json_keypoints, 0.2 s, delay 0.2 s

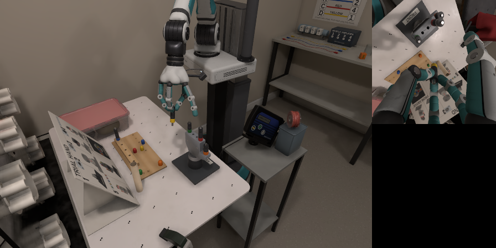R 461 418 298, 22 22 -95, 96 13 25, 11, tips 0 -12 145, 89 -29 145, 8 11 146, -9 12 146, -90 -29 145. Base. Camera 730 1063 743, -35 -72 -60, -89 46 -3
{"arm": {"points": [434.4, 391.3, 412.2, 445.9, 416.2, 294.4, 475.9, 420.2, 302.3], "thumb": [0.0, -11.9, 145.3], "index": [89.3, -29.0, 145.4], "middle": [7.9, 11.4, 145.9], "ring": [-8.8, 12.3, 145.8], "little": [-89.6, -28.9, 144.6]}, "base": [0.0, 0.0, 0.000]}

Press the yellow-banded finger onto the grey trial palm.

{"arm": {"points": [401.6, 443.7, 399.8, 395.4, 447.5, 279.6, 415.2, 450.7, 280.3], "thumb": [0.0, 13.7, 125.5], "index": [89.2, -28.9, 145.5], "middle": [-6.8, -8.9, 128.4], "ring": [5.3, -8.0, 129.0], "little": [-88.8, -28.7, 144.9]}, "base": [0.0, 0.1, 0.000]}
